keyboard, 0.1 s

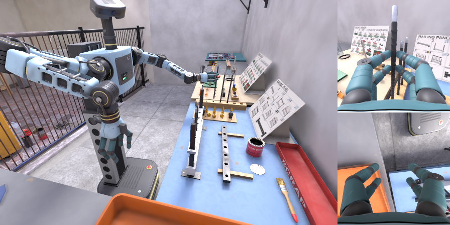R -195 396 457, 0 100 0, 38 0 92, 59, tips 19 -38 131, 19 37 131, -19 37 131, -19 -37 131. L 354 358 1237, 98 2 17, 17 3 -98, 7, tips 19 11 130, 19 -12 131, -19 -13 131, -19 11 132. Base. Camera 618, -1 47 88, 100 3 0

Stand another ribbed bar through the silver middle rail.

L> a10 r9 s9 e2 x7
